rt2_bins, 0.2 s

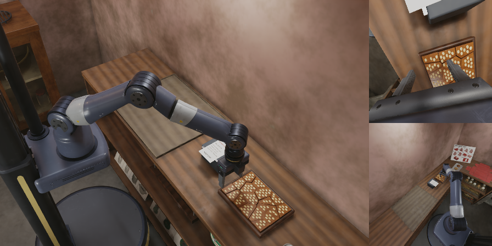R 509 -441 97, 0 -1 -100, 100 9 0, 78. Base. Camera -22 -1029 1130, 36 63 -69, 87 -49 0

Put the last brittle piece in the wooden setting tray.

0 122 120 155 128 128 128 1 128 128 128
